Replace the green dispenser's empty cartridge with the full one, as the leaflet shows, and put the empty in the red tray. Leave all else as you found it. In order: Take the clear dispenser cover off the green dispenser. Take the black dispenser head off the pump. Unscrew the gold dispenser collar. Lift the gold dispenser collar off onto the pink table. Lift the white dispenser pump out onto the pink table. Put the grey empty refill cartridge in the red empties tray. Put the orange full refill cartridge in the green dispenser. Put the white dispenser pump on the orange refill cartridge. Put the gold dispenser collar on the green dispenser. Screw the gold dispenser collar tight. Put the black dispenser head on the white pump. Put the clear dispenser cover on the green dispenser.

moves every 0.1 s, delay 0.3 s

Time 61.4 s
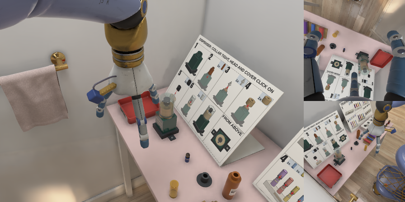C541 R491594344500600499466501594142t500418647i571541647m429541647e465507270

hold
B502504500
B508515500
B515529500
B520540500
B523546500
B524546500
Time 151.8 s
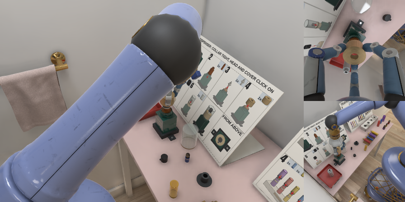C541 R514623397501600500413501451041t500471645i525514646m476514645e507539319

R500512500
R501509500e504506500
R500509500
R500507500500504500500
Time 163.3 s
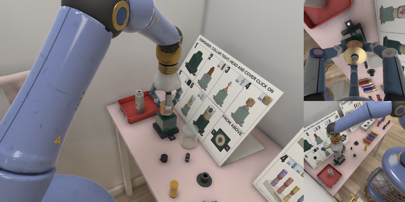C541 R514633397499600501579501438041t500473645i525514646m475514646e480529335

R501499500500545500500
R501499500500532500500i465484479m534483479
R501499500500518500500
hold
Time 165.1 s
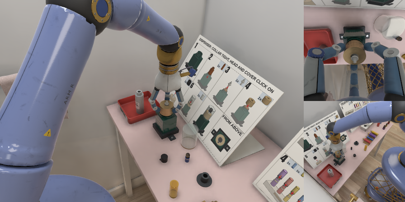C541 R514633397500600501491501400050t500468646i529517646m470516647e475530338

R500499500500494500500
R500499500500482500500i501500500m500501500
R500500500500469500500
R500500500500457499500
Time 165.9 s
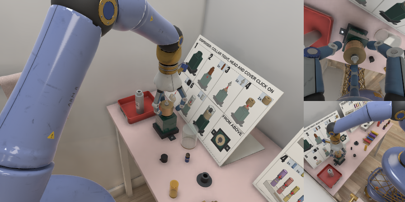C541 R514633397500600501541501409061t500461646i534519646m467520647e477529337

R500500500500447500500
R500500499500447500500
R500500500500447500500
R500500500500448501500
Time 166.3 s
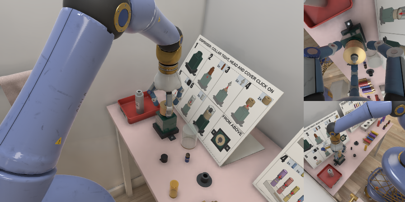C541 R514632397499600501594501465061t500461646i534519646m467520647e482530334

R500500500500448501500
R500500500500448500500
R500500500500447500500
R500500500500447500500
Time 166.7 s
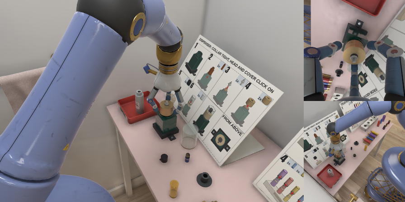C541 R514633397499600500591501542061t500461646i534519646m467520647e488530331

R500500500500447500500
R500500500500447500500
R500500500500447500500e515507493
R500500499500447500500
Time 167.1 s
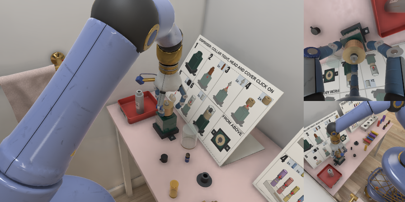C541 R514633398499600499535501594062t500461646i534519646m467520647e493532328

R500500499500447500500
R500500500500447500500
R500500501500448500500
R500499500500448500500
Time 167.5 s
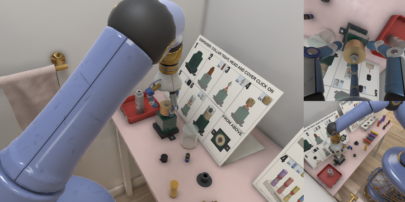C541 R514633398500600499449501586062t500461646i534519646m467520647e500535325

R499499499500447500500
R499500500500447500500e513511494
R500501500500447500500
R500500500500447500500
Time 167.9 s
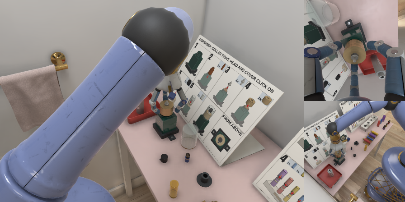C541 R514632398501600500406501534062t500461646i534519646m467520647e503538323

R500500500500459500500
R500500499500480500500
hold
hold
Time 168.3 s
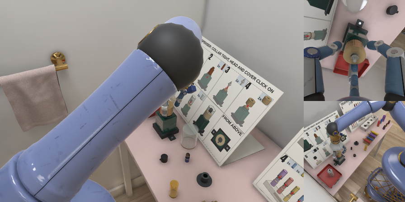C541 R514633398501600500409501459062t500461646i534519646m467520647e508542321

hold
Rt500505500i495498500m505497500
Rt500510500i491495500m509494500
Rt500511500i490494500m510494500
Rt500502500i499499500m501499500
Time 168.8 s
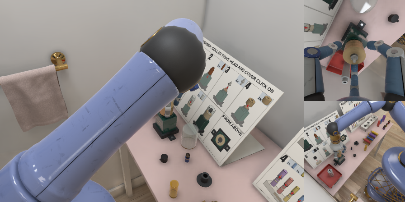C541 R514633398501600500413501451062t500461646i534519646m467520647e509543320

Rt500507497i490494496m510494496
R500500500t500518493i477487489m523486488
Rt500528487i466480479m534480478
Ri468481480m532481479
R500499500500504500500m532482480
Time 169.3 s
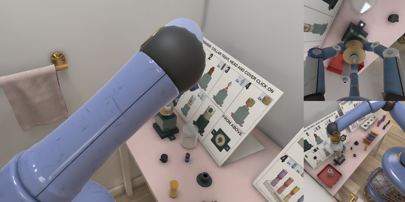C541 R514633398501600500413501451045t500469646i527515646m474515646e509543320

R500499500500511500500
R500499500500524500500
R500499500500539500500
R500499500500549500500e491492503
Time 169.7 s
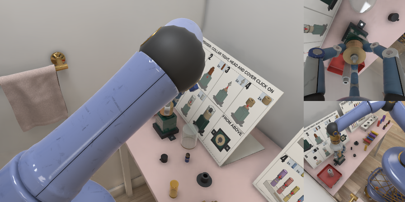C541 R514633398501600500411501455041t500471645i525515645m476514645e509543321

R500499500500552500500
R500499500500552500500
R500499500500552500500
R500499499500552500500
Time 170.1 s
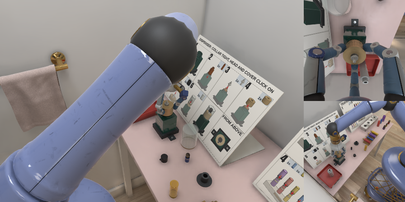C541 R514633398501600499402501521041t500472645i525515645m476515645e505540322

R500499500500552500500
R500499500500552500500m530481481
R500499500500552500500e490494505
R500499500500552500500
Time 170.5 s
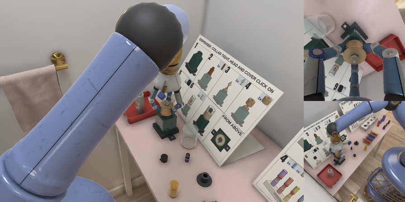C541 R514633398500600499444501583041t500471645i525515645m476514645e500536325

R500499500500552500500
R499499500500552500500
R499499500500552500500
R499499501500552500500
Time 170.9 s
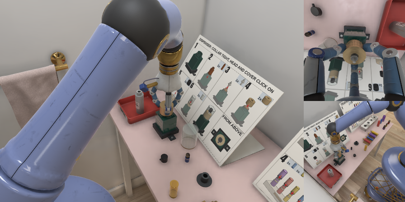C541 R514633398499600499509501600041t500471645i525515645m476514645e496534327

R499499501500552500500
R500499500500552500500
R500499500500552499500
R500499500500552499500e490498506
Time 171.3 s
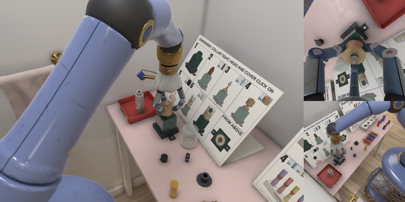C541 R514633397499600500576501565041t500471645i525515645m476514645e491532329

R500500500500551500500
R500500500500551500500
R500499500500552500500
R500499500500552500500
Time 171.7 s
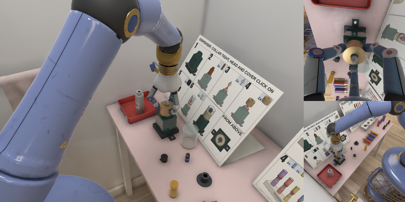C541 R514633397499600500600501494041t500471645i525515645m476514645e486530332

R500499500500552500500
R500499500500549500500
R501499501500543500500i469480481
R501499501500536500500
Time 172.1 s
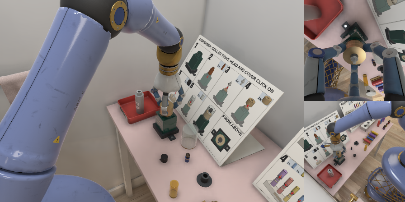C541 R514633397499600501568502426041t500471645i525515645m476514645e481530335

R501499501500530499500
R501499500500523499500i467482480m529479481
R501499500500518500500
R501499500500512500500m527477482
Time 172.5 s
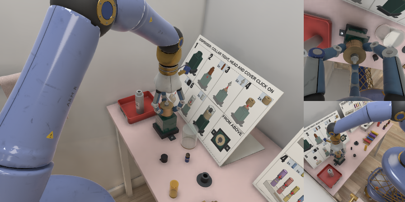C541 R513633397500600501510501400041t500472645i526513646m477516645e476530338

R501499500500506500500i465485480
Ri464487480m525474482
hold
Ri464488480m525472481
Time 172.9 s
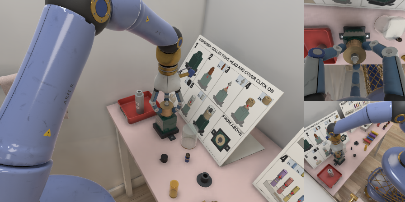C541 R513633397501600501491501400041t500472645i528510646m479518645e474530339

Rt500514495i481493492m515487493
Rt500500499i500499500m501500500
Rt500499500i501500500m499500500
Rt500498500i501501500m499500500
Rt500498500i501501500m499500500
Rt500498500i502501500m499500500
Rt500491501i507506500m490502500
Ri506507500m487502500
R500500500i504507500m489501500
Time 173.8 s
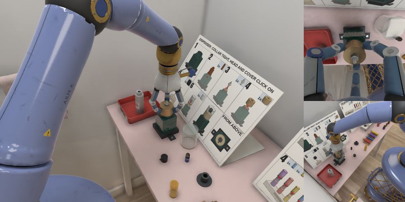C541 R514633397501600501491501400048t500468645i530512646m476520646e474530339

Rt500497500m495500500
Rm499499500
Rt500499500
R500493499
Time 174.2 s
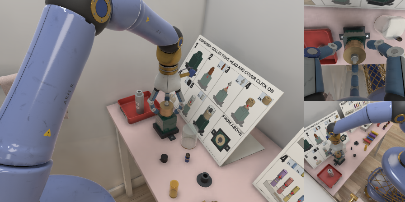C541 R514633397501600501491501400064t500460646i535519646m465522646e474530339

R500482499
R500471498500499500500
R500465497500498500500
R499469488500490500500
R498481474499477500500
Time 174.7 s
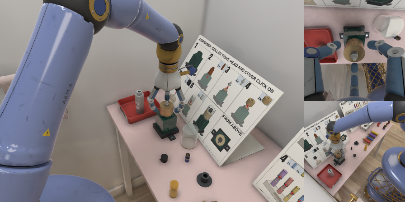C541 R514630397501600502491502400065t500459646i535520646m464521646e474528337

R498492460499464500500
R496497451499453500500
R495500447499449501500
R496503448499450501500
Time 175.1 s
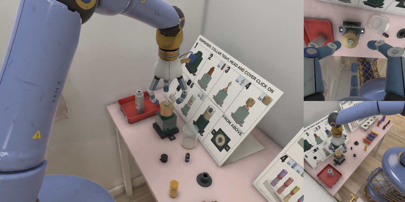C541 R513618391501600502508501400065t500459646i535520646m464521646e472521330

R497514458499458501500
R498529472500472500500
R499542485500485500500
R500549494
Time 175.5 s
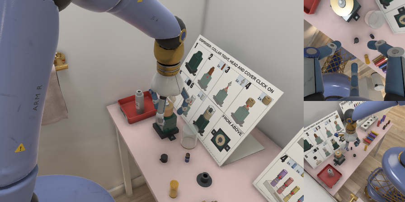C541 R512619368500600501576501435065t500459646i535520646m464521646e471511312

R500548498
R499542499500500500500e519518518
R499532499e515514513
R500521500
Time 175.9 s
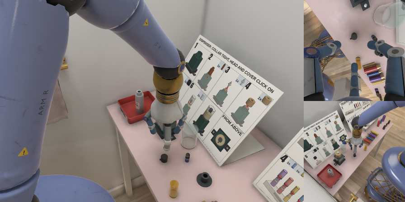C541 R512634362499600501588501452065t500459646i535520646m464521646e476514316

R500510501
R500503501
hold
hold
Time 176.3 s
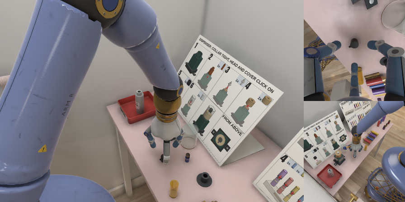C541 R511649362499600501588501452065t500459646i535520646m464521646e482521322

R500510501t500505500i496498500m504497500
R500520501t500511500i491495500m509494500
R501522501t500504499i495498499m505497499
R500518500t500513497i483491495m517491495
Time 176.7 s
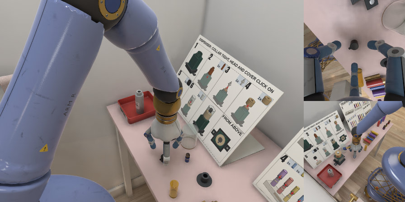C541 R512650362499600501588501452065t500459646i535520646m465521646e483521323

R499510500t500503500i498499500m502499500
Rt500503500i496498500m504497500
R500500500t500512496i486492494m514491494
Rt500502500i498498500m503498500
